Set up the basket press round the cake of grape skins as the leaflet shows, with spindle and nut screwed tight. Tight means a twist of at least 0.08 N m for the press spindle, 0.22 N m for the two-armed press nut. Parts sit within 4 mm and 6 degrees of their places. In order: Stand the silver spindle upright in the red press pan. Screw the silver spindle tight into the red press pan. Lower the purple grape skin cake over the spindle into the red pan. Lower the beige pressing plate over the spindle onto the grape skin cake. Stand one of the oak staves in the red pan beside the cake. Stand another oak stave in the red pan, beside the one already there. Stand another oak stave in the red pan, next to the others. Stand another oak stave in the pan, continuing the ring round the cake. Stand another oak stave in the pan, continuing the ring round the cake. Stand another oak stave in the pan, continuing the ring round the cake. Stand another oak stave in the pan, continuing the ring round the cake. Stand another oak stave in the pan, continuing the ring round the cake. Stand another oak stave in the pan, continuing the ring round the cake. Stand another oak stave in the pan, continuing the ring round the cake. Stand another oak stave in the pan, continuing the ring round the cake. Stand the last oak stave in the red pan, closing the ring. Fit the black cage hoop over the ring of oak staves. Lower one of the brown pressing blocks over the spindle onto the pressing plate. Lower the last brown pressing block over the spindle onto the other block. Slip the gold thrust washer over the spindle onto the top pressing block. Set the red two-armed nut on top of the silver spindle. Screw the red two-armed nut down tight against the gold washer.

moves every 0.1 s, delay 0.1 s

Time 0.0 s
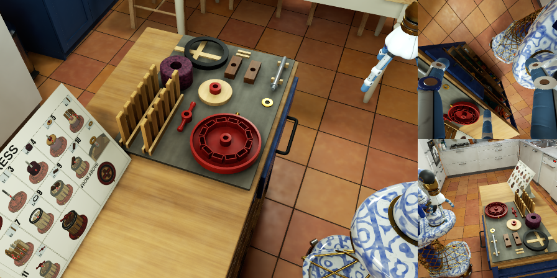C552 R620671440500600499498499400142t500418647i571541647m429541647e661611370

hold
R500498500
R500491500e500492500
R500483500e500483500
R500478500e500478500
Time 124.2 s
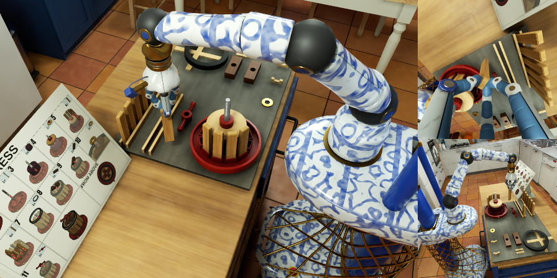C552 R475683425501600501496500600004t500480646i505502646m495502646e548609390

R518499499501550499500e508500483
R518499499501549499500e507501483
R517499498501549499500e507503483
R518499498501550499500e507504482
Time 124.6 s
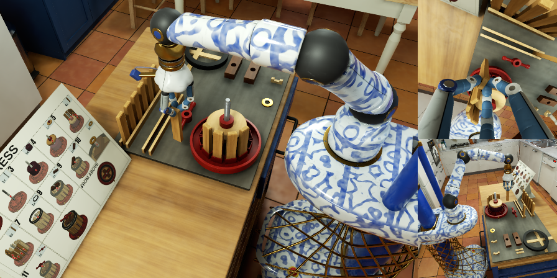C552 R483683424501600501566499575004t500480646i505502646m495502646e552609383

R519499499501548499500e507505482
R522499500501541499500e510503483
R526501500501532499500e513500484
R526502500501518499500e514497488
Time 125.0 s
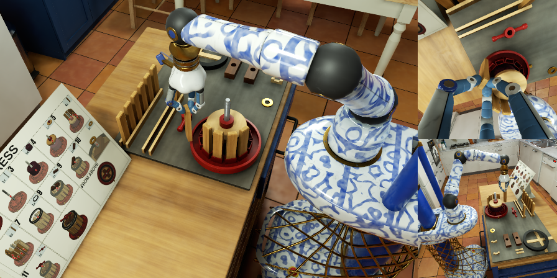C552 R493683424502600501597498522004t500480646i505502646m495502646e556610375

R521502500
R512502501500501499500
hold
hold
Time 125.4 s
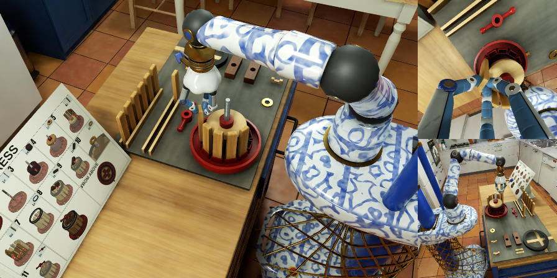C552 R499683424502600501599498516004t500480646i505502646m495502646e560608373

hold
R501502500500499500500
R503505500501499501500
R502507499
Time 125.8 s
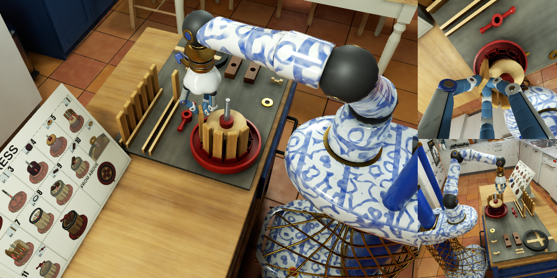C552 R499685424502600501598498517004t500480646i505502646m495502646e561608373

R501507499
R500509500
R500511501
R500512500
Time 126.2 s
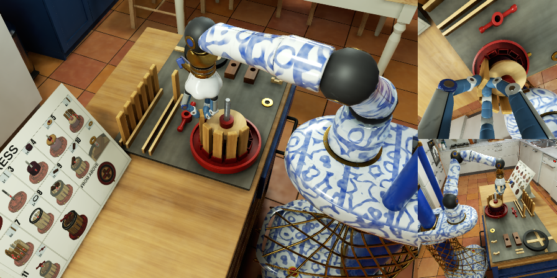C552 R499689424502600502598498517004t500480646i505502646m495502646e560609372

R500511500
R500506500
hold
R501500500
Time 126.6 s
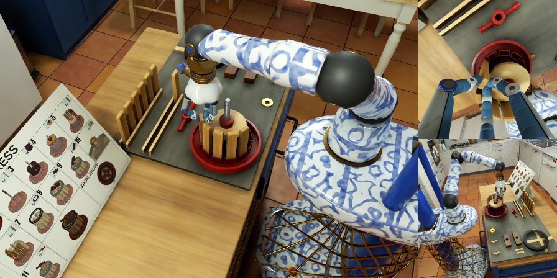C552 R499692424502600502598498517004t500480646i505502646m495502646e559610372

hold
Rt500506497i484492488m516492488
Rt500488499i506504500m494505500
Rt500490498
